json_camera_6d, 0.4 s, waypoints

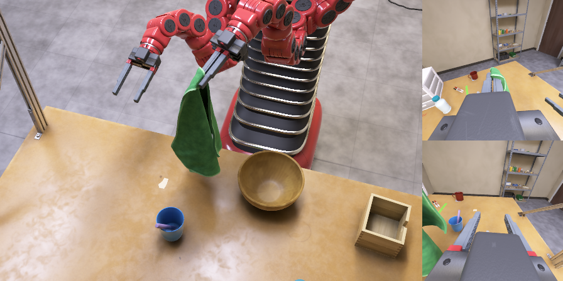R -235 -129 1452, -39 86 -31, -91 -33 24, 56. L -25 -140 1246, -57 78 -25, -80 -48 36, 3. Camera 1409, 0 -59 -81
{"right": {"position": [-0.235, -0.129, 1.452], "rotation": [-0.106, -0.381, -0.919, -0.914, -0.328, 0.241], "gripper": 0.056}, "left": {"position": [-0.025, -0.140, 1.246], "rotation": [-0.160, -0.405, -0.900, -0.803, -0.476, 0.358], "gripper": 0.003}}

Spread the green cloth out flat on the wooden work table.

{"right": {"position": [-0.235, -0.128, 1.452], "rotation": [-0.109, -0.379, -0.919, -0.912, -0.329, 0.243], "gripper": 0.056}, "left": {"position": [-0.024, -0.140, 1.246], "rotation": [-0.160, -0.406, -0.900, -0.803, -0.477, 0.358], "gripper": 0.000}}
